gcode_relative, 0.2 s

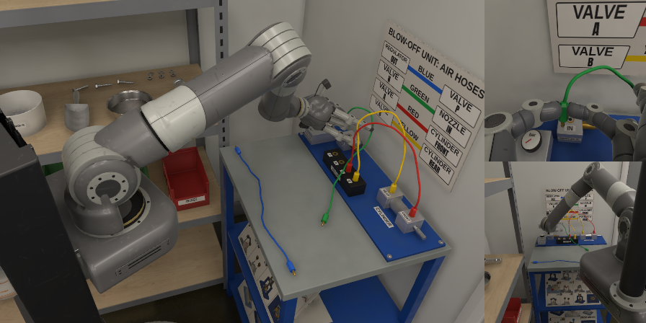R 864 33 129, 88 -30 -38, -34 -94 -6, 6, tips 0 -17 158, 30 105 171, 0 12 161, -30 104 171. Base. Camera -124 -590 870, 51 58 -64, 75 -66 1

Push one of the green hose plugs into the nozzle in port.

G91 G1 X14.1 Y-11.4 Z-9.6 A-3.8 B-1.8 C4.0 S0.0
M100 (thumb) 0.0 1.0 -0.5
M100 (index) 0.0 -1.1 0.2
M100 (middle) 0.0 -1.0 -0.5
M100 (ring) 0.0 -0.8 0.9
